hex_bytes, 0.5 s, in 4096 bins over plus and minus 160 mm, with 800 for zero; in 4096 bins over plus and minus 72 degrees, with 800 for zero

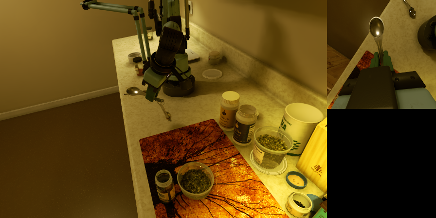R -79 335 510, -37 89 28, 50 -6 86, 14. Camera 486, -7 61 79, 99 12 0

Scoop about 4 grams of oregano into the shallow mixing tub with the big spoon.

5D16A45C89238B0385FF7
